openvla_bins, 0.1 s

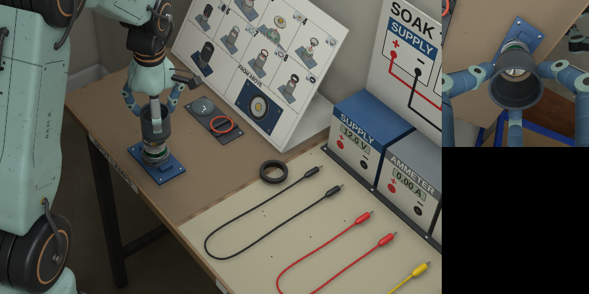R -130 -64 1457, 0 68 73, -78 46 -42, 54, tips 0 -35 146, 31 18 146, -31 18 146. Base. Camera 1169, 0 -68 -73

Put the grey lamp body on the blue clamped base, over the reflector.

127 129 129 128 127 127 71 128 128 128 128 128 128 128 128 128 128 128 128
